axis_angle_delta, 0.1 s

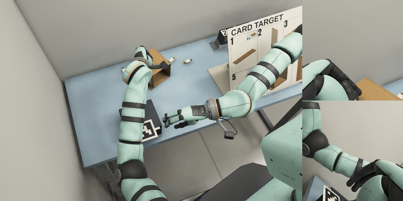R 395 51 140, 30 54 -79, 39 69 62, 27, tips 13 19 104, 18 59 105, 3 59 105. L 663 -49 116, 13 -55 -83, -96 13 -23, 0, tips 18 -37 67, 14 -40 105, 5 -37 63. Base. Camera 150 275 872, 42 -26 -87, -56 -83 -2

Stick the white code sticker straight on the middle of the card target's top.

right position: 0.0 0.0 0.0; thumb: 0.0 0.0 0.0
left position: -0.3 -1.2 -1.2; rotation: -0.68 -0.66 0.31 0.9; thumb: 0.0 0.0 0.0; index: 0.0 0.0 -0.1; middle: 0.0 0.0 0.0
base: 0.0 0.0 0.0
